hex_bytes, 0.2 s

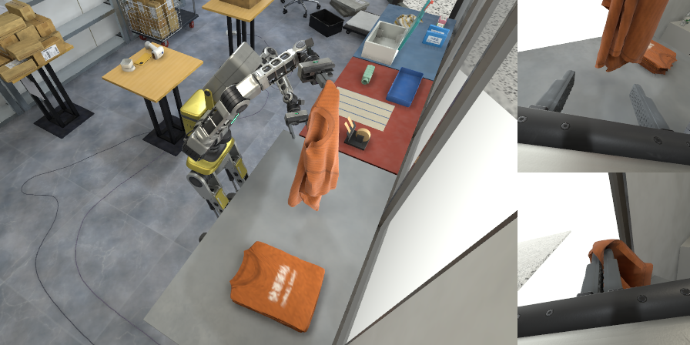R 227 635 819, 33 0 -94, -94 0 -33, 3. L 223 1136 1100, 25 30 -92, -97 0 -26, 77. Base. Camera 1391, 1 80 60, 100 -1 0

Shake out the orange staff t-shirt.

800800800800800800F4A8008008008008008004D7800800800
